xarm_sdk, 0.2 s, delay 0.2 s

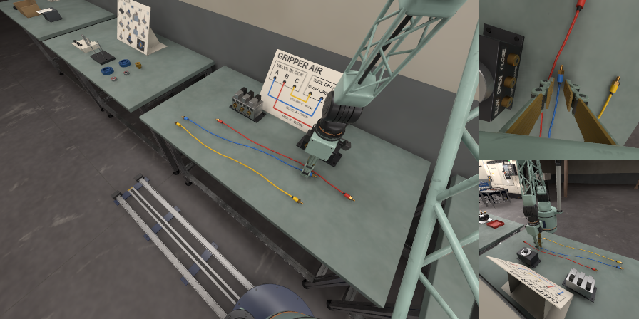R 561 321 28, 0 1 -100, -99 -16 0, 27. Base. Camera 35 257 731, 44 37 -82, 65 -76 0
arm.set_servo_cartesian([561.4, 320.9, 28.3, -179.9, 0.5, -81.0])
arm.set_gripper_position(131)
base.move(0.0, 0.0, 0.0)

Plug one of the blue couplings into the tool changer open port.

arm.set_servo_cartesian([565.2, 303.9, 28.1, -180.0, -0.2, -79.8])
arm.set_gripper_position(1)
